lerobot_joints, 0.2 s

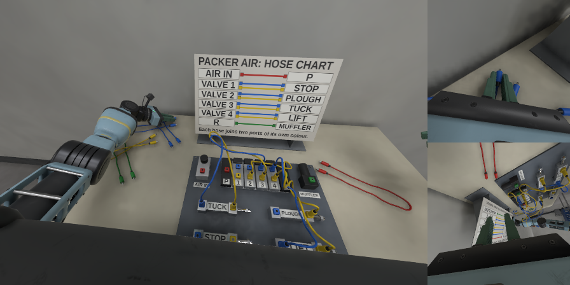R joints 103 84 -71 75 134 -88 -77, 464 -519 251, 26 70 -67, -94 34 0, 25. L joints 82 20 -24 25 85 -60 102, 743 285 20, 52 -63 -58, -77 -64 0, 13. Torso joints 435. Base. Head 5 50. Camera 175 7 522, 64 6 -76, 9 -100 0
{"right_j1.pos": 103.3, "right_j2.pos": 84.4, "right_j3.pos": -71.3, "right_j4.pos": 74.6, "right_j5.pos": 133.8, "right_j6.pos": -88.1, "right_j7.pos": -77.3, "right_grip.pos": 23, "left_j1.pos": 82.0, "left_j2.pos": 20.2, "left_j3.pos": -24.2, "left_j4.pos": 25.2, "left_j5.pos": 85.3, "left_j6.pos": -60.1, "left_j7.pos": 101.8, "left_grip.pos": 11, "t1.pos": 435.4, "forward.pos": 0.0, "left.pos": 0.0, "turn_left.pos": 0.0, "pan.pos": 5.4, "tilt.pos": 49.8}

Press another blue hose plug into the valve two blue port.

{"right_j1.pos": 103.3, "right_j2.pos": 84.5, "right_j3.pos": -71.3, "right_j4.pos": 74.6, "right_j5.pos": 133.8, "right_j6.pos": -88.1, "right_j7.pos": -77.3, "right_grip.pos": 23, "left_j1.pos": 79.5, "left_j2.pos": 24.2, "left_j3.pos": -25.3, "left_j4.pos": 37.4, "left_j5.pos": 83.6, "left_j6.pos": -63.5, "left_j7.pos": 110.5, "left_grip.pos": 0, "t1.pos": 435.5, "forward.pos": 0.0, "left.pos": 0.0, "turn_left.pos": 0.0, "pan.pos": 5.4, "tilt.pos": 49.8}
